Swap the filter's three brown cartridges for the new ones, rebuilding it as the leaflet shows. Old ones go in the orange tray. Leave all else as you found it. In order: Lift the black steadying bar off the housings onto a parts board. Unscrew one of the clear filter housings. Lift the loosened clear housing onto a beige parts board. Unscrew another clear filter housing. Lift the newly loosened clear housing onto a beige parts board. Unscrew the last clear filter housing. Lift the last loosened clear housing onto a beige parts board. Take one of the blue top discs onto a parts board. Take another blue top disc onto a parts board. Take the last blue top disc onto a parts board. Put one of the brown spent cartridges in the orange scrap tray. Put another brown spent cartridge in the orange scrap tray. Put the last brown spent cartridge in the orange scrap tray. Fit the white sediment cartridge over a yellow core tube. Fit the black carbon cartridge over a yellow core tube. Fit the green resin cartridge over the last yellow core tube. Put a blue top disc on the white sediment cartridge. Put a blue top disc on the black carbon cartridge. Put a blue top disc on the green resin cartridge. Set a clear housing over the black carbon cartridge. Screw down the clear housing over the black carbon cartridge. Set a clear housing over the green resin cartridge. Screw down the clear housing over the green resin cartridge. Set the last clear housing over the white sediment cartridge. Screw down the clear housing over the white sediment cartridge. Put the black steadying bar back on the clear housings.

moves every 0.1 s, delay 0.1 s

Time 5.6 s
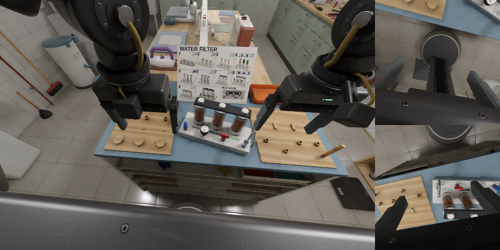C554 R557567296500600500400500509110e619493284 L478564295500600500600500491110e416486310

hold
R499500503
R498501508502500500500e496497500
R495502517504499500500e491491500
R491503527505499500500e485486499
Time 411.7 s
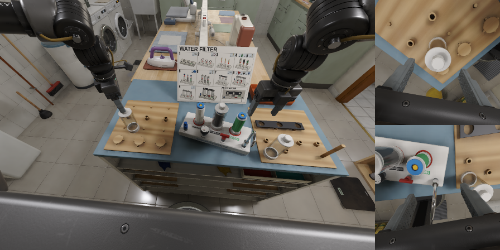C554 R569594331500600500600500509077e615502294 L431602353500600500541500409077e385514315

R527502484500458499500e526509483
R528502483500457499500
R528503483500458500500
R528504484499459500500
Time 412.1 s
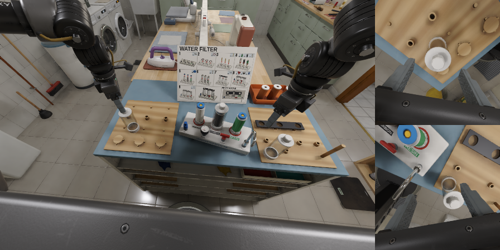C554 R580595324500600500578500562077e625504287 L431602353500600500541500409077e385514315

R526505485500461500500
R522510487500465499500
R518514489500471499500e513509489
R513518492499478500500e509509495
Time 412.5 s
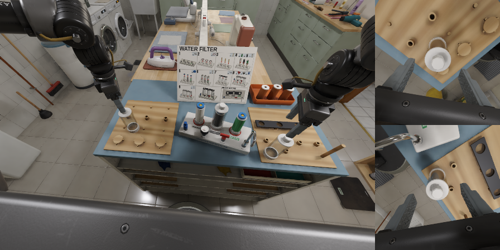C554 R590597318500600501536500593076e634507279 L431602353500600500541500409077e385514315

R509518495500484500500
R506516498500490500500
R503511499500494500500
hold
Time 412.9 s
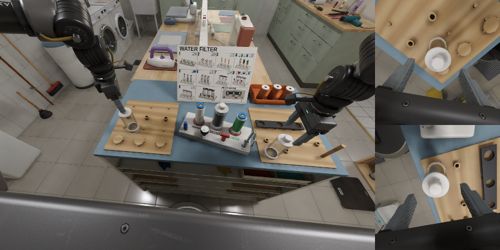C554 R595604316500600500512500599076e637511277 L431602353500600500541500409077e385514315

R500501499
hold
hold
hold
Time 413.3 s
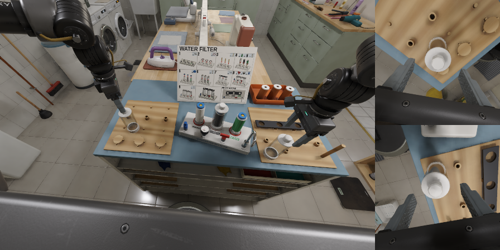C554 R595605315500600500510500600076e637512278 L431602353500600500541500409077e385514315

R501502500500500500496
R500505499500500500495
R500510499e503510503
R500514498e505517505
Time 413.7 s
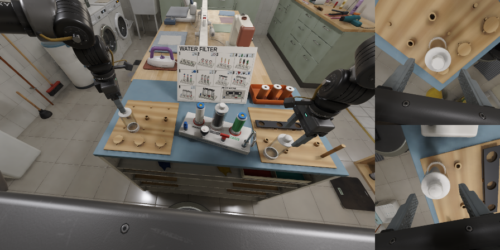C554 R595607315500600500510500600071e637513278 L431602353500600500541500409077e385514315

R501518499e505518506
R500521499
R500522499
R500522499500499500503
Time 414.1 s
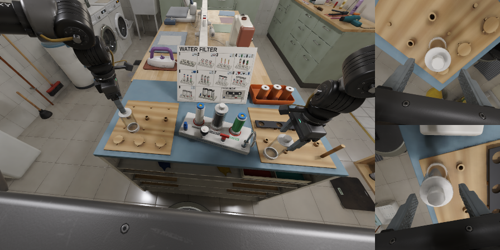C554 R595614315500600500510500600071e639519280 L431602353500600500541500409077e385514315

R500520500e502518505
R500518500e504520504
R500513500501500500496e503516503
R500509500
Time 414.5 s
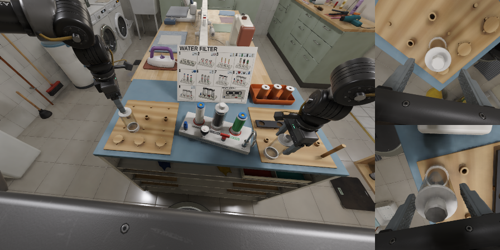C554 R595622315500600500509500600074e640526283 L431602353500600500541500409077e385514315

hold
hold
hold
hold
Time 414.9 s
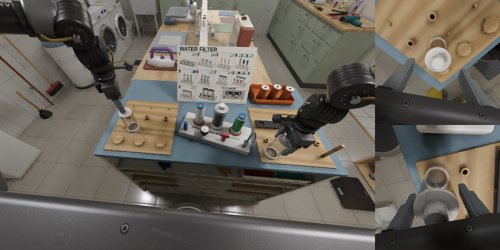C554 R595624315500600500509500600070e640528283 L431602353500600500541500409077e385514315

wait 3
R499500499500500500495
R499500499500500500460
R499500499500500500460
R500500500500500500460
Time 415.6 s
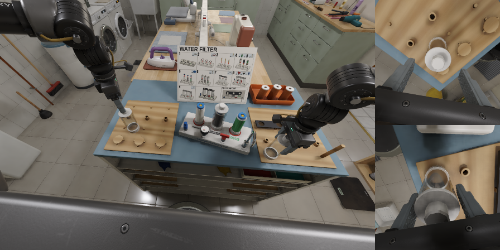C554 R595624315500600500509500600057e640528283 L431602353500600500541500409077e385514315

R500500500500500500490
R500500500500500500490
R500500500500500500490
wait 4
R500497500
R500494500
R500487500
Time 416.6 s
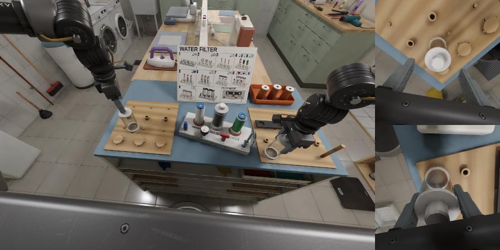C554 R595624315500600500509500600056e640528283 L431602353500600500541500409077e385514315

R500479499500499500500
R499470500500498500500
R499464501500496500500
R500459501499494500500
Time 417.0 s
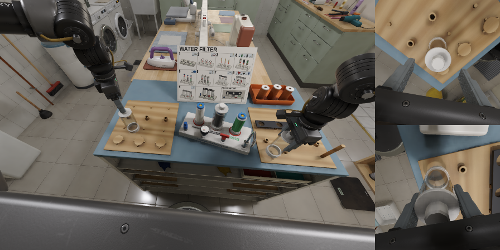C554 R595616315500600501508499600056e640524281 L431602353500600500541500409077e385514315

R500455501499493500500e496473488
R500454501500493499500e493468487
R498454502500492499500e489464487
R494456504500490500500e487466491
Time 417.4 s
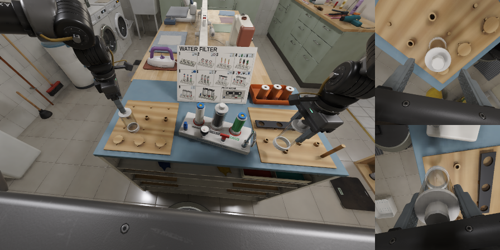C554 R595599315500600500499500600056e639514276 L431602353500600500541500409077e385514315

R490458508499488500500e482465495
R483463514500486500500e475466501
R478470519500485500500e471471508
R471479522500484500500
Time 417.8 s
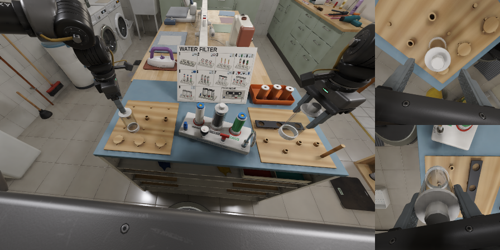C554 R591582318500600500483500599056e632500274 L431602353500600500541500409077e385514315

R468488524500484500500
R465495525500483500500
R463498527500483500500
R463501526500484500500
